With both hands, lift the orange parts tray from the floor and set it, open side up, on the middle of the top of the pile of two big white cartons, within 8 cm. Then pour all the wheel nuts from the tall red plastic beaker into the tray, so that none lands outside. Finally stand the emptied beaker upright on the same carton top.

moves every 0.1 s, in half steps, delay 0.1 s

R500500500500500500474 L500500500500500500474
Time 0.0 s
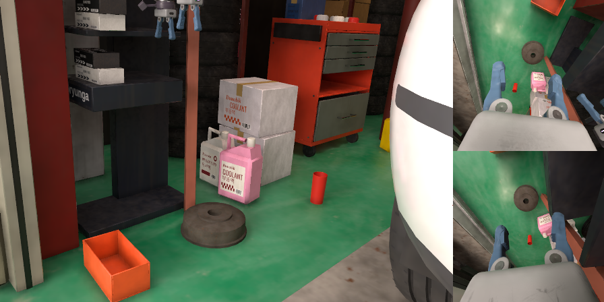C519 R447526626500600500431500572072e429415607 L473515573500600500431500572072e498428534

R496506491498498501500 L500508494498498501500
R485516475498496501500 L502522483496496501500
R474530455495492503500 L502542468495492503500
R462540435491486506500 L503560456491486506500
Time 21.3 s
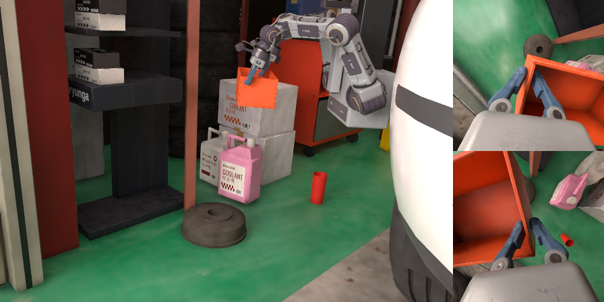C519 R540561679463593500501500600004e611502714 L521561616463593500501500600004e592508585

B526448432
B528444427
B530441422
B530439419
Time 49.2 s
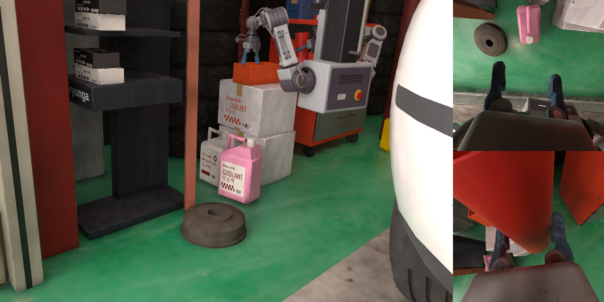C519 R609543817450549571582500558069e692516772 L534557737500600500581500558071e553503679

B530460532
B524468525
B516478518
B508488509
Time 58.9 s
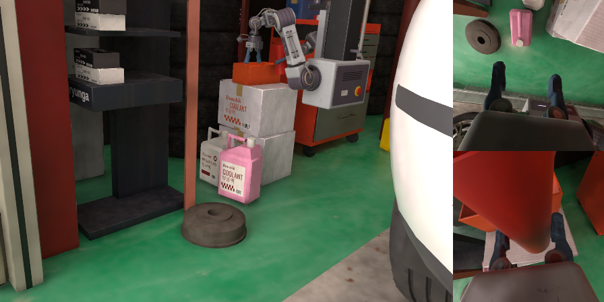C519 R583564822443549566576500565069e662512802 L538557749500600500575500566071e563503696

R502562499
R500542500
R500528500500498500514
hold
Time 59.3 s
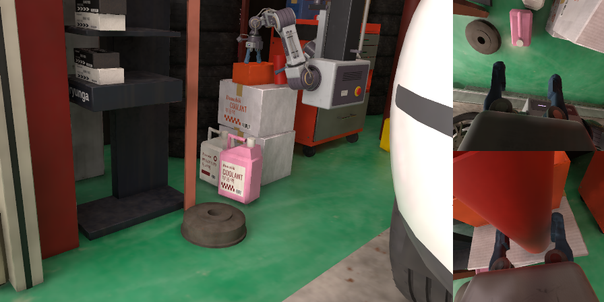C519 R583576822443549566576500566069e655515804 L538557749500600500575500566071e564503696

hold
hold
R498502501
hold
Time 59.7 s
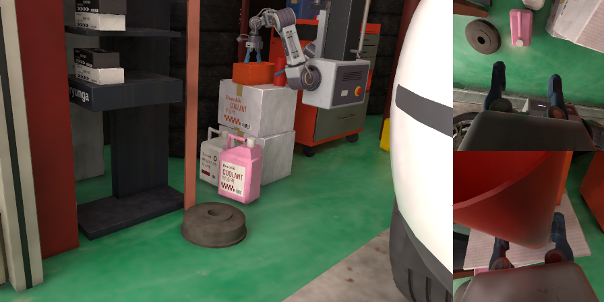C519 R583578822442549565575500566072e654516805 L538557749500600500575500566071e563503696

hold
hold
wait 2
R505498495
R510496489
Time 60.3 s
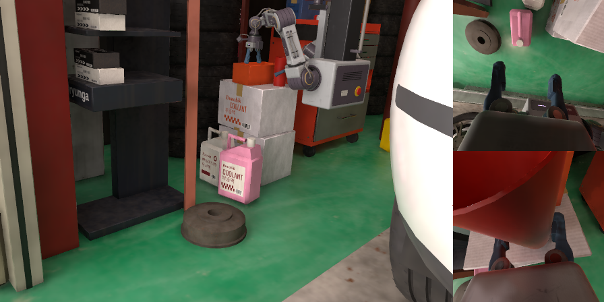C519 R583578822442549565575500566072e654516805 L538557749500600500575500566071e563503696

R517494479e503480479
R527492470499502498500e507474471
R537484459494502493500e525470469
R545472451486502487500e549470473
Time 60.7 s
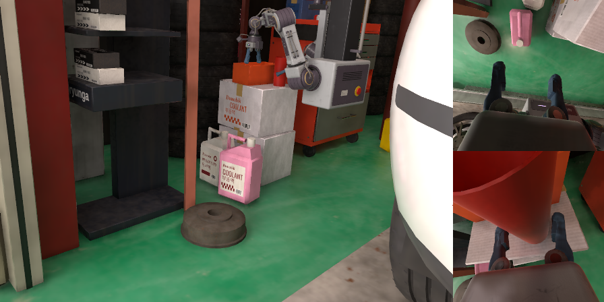C519 R586577819442549565575500566072e655514802 L538557749500600500575500566071e563503696

R547452449478500481500
R545436451473500474500
R541424452468500471500
R539420453466500472500
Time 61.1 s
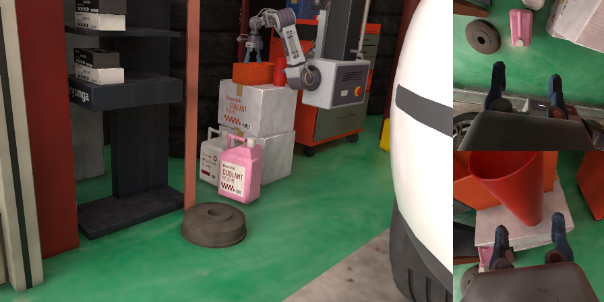C519 R593570811448560560575500566072e665509798 L538557749500600500575500566071e564503696

R534426456471500477500
R528438464479500483500
R517460477
hold
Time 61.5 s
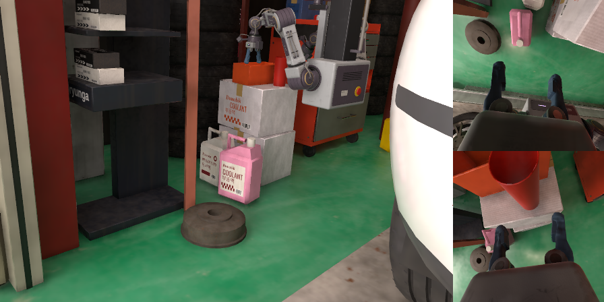C519 R599558804457576549575500566072e675507794 L538557749500600500575500566071e563503696

R501492498498500499500
hold
hold
hold
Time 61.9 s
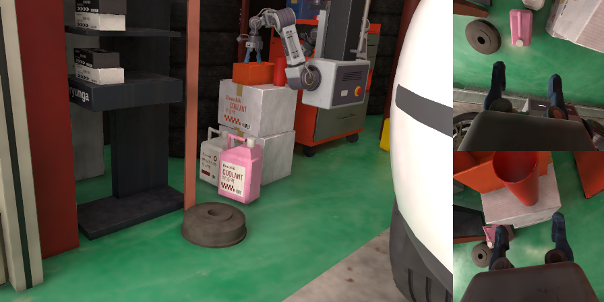C519 R600555802459578547575500566072e676506793 L538557749500600500575500566071e564503696

hold
hold
hold
hold
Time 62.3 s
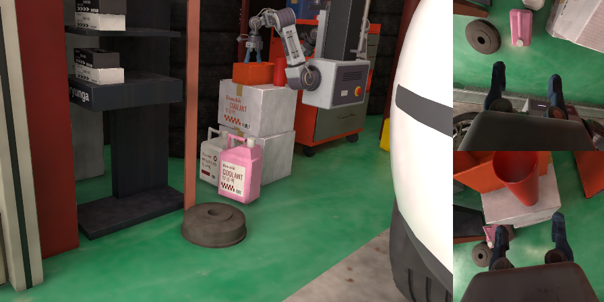C519 R600555802459578547575500566072e676506793 L538557749500600500575500566071e564503696

hold
hold
hold
hold
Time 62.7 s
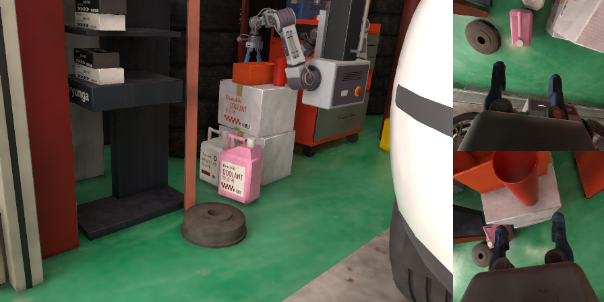C519 R600555802459578547575500566072e676506793 L538557749500600500575500566071e564503696

done
